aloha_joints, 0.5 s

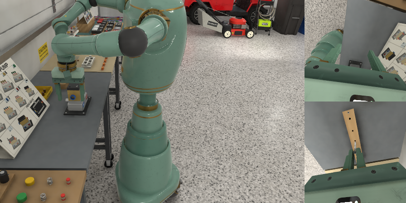R joints 100 52 -121 98 -110 75 -54, 457 -311 992, 0 0 -100, 98 -21 0, 9. L joints 106 66 -113 115 -118 92 -81, 398 328 1070, 0 0 -100, 98 -21 0, 77. Torso joints 439. Base. Camera 331 1276 1567, -24 -84 -49, -97 25 4
[1.848, 1.161, -1.979, 2.014, -2.058, 1.610, -1.422, 0.70, 1.739, 0.904, -2.120, 1.705, -1.923, 1.301, -0.945, 0.08, 0.439, 0.000, 0.000, 0.000]

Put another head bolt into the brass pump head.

[1.849, 1.161, -1.979, 2.014, -2.059, 1.609, -1.422, 0.70, 1.785, 0.913, -2.120, 1.724, -1.911, 1.343, -1.005, 0.00, 0.439, 0.000, 0.000, 0.000]
